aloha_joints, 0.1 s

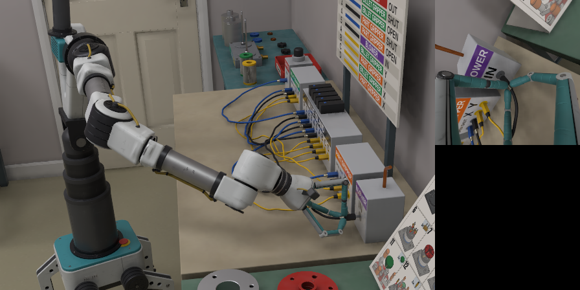R joints 104 103 -121 62 -27 24 -64, 489 -893 39, 77 -26 -59, -55 19 -81, 8, tips 0 -6 163, 9 7 167, -12 8 167. Torso joints 255. Base. Camera -252 -1905 877, 33 83 -45, 91 -40 -6
[1.808, 1.795, -2.118, 1.089, -0.469, 0.420, -1.119, 0.05, 0.000, -0.006, 0.163, 0.009, 0.007, 0.167, -0.012, 0.008, 0.167, 0.255, 0.000, 0.000, 0.000]

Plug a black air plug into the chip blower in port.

[1.819, 1.770, -2.139, 1.059, -0.444, 0.426, -1.131, 0.00, 0.000, 0.003, 0.158, -0.005, -0.003, 0.156, 0.004, -0.003, 0.157, 0.255, 0.000, 0.000, 0.000]
